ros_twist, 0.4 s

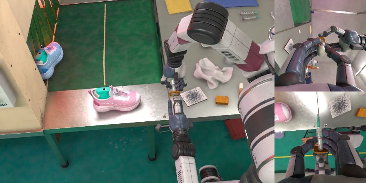R 345 -389 204, 0 0 -100, -100 0 0, 10, tips 0 -15 144, 23 12 146, 0 12 146, -23 12 146. L 348 -309 197, 0 -100 0, 0 0 100, 17, tips 0 19 145, 23 -8 147, 0 -16 147, -23 -13 147. Camera 483 502 1322, 2 -62 -79, -100 5 -6

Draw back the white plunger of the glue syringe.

right_twist: {linear: {x: 0.000, y: 0.000, z: 0.000}, angular: {x: 0.00, y: 0.00, z: 0.00}}
right_gripper: {position: 0.000}
right_thumb: {thumb_x: 0.000, thumb_y: 0.000, thumb_z: 0.000}
right_index: {index_x: 0.000, index_y: 0.000, index_z: 0.000}
right_middle: {middle_x: 0.000, middle_y: 0.000, middle_z: 0.000}
right_ring: {ring_x: 0.000, ring_y: 0.000, ring_z: 0.000}
left_twist: {linear: {x: 0.000, y: 0.000, z: 0.000}, angular: {x: 0.00, y: 0.00, z: 0.00}}
left_gripper: {position: 0.000}
left_thumb: {thumb_x: 0.000, thumb_y: -0.038, thumb_z: -0.015}
left_index: {index_x: 0.000, index_y: 0.012, index_z: -0.007}
left_middle: {middle_x: 0.000, middle_y: 0.023, middle_z: -0.007}
left_ring: {ring_x: 0.000, ring_y: 0.026, ring_z: -0.007}
